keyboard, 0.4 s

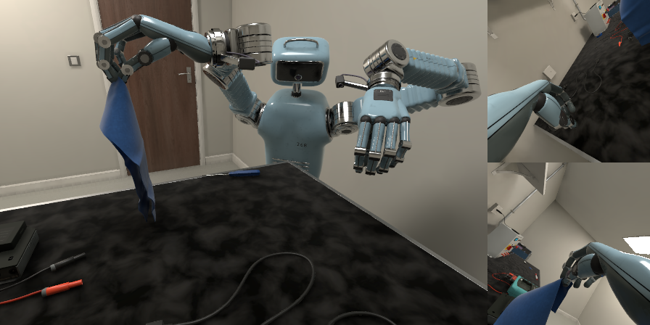R -208 37 467, -60 79 -16, -76 -62 -20, 0, tips 17 81 124, 25 92 127, 7 93 127, -11 90 122, -28 93 106. L 240 202 491, 0 100 0, 36 0 93, 20, tips 16 -71 126, 25 -107 127, 6 -108 127, -12 -108 122, -28 -111 106. Camera 334, 0 38 92, 100 -1 0

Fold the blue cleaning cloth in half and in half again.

R> w1 L> x1
